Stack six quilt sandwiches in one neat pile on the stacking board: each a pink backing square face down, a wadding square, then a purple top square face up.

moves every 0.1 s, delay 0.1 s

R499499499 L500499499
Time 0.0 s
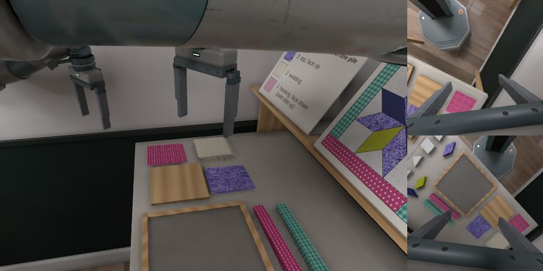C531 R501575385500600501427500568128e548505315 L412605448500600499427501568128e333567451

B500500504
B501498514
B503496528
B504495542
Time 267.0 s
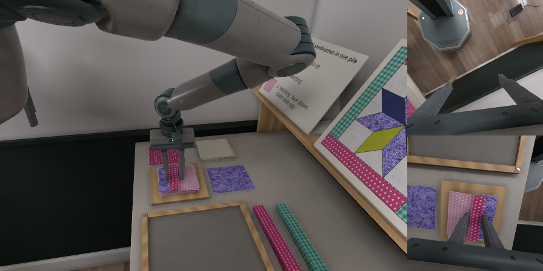C531 R478645422499600500401499488035e543532391 L349605442500600499401501516128e282568401

hold
R501498499
R502496499
hold
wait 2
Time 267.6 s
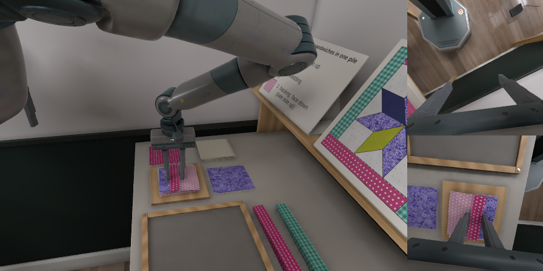C531 R479644422499600500401499488035e543531391 L350605442500600499401501516128e282568401

hold
R498499499
R497500499500499500493
R496500499
R497500499500500500495
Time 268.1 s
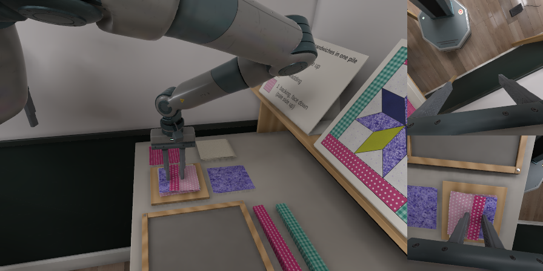C531 R478644422499600500401499487028e543531391 L350605442500600499401501516128e282568401

R497499499
R497499499
R497497499
R497496499
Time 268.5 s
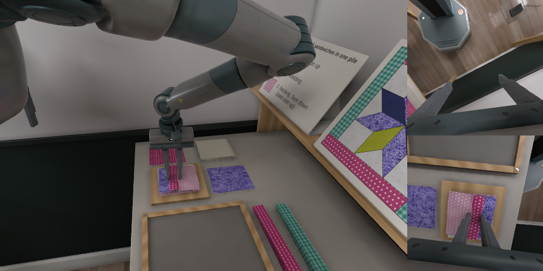C531 R477644422499600500401499487025e542532391 L350605442500600499401501516128e282568401

hold
R498498499501499500505
hold
R499499499500500500497
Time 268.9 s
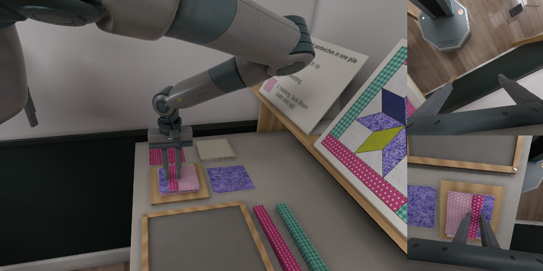C531 R477644422499600501401499487030e542531391 L350605442500600499401501516128e282568401

R500499499
hold
hold
hold
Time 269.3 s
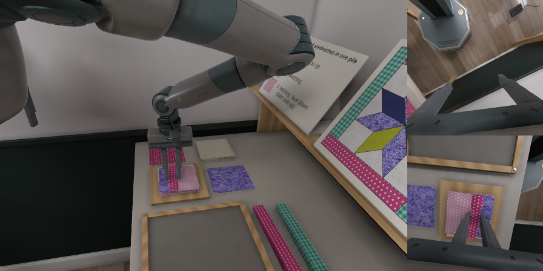C531 R477644422499600500401499487027e542531392 L350605442500600499401501516128e282568401

R498497499
R496494499
R493492498
R491491498
R488492497
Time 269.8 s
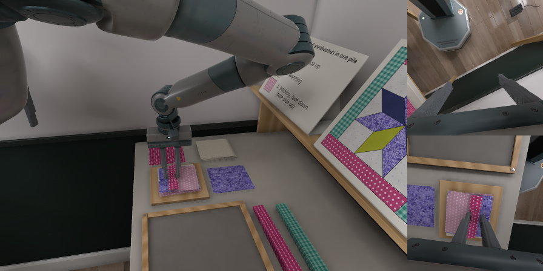C531 R475642422499600500401499487027e542531392 L350605442500600499401501516128e282568401

R485493497
R482495497
R481498497
R481502497
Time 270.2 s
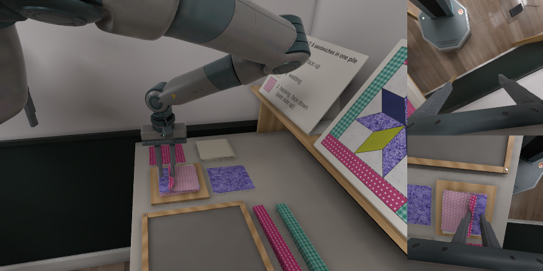C531 R471640421499600500401499487027e540532395 L350605442500600499401501516128e282568401

R483505497
R486507498
R489508498
R493508498
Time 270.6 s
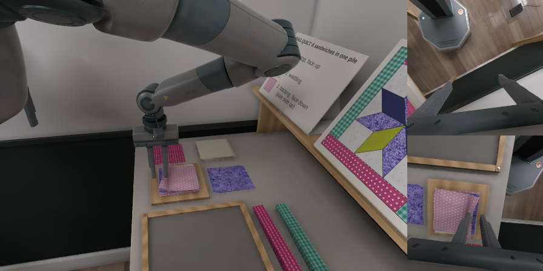C531 R465642421499600500401499487027e536535397 L349605442500600499401501516128e282568401

R495506498
R497504499
hold
hold
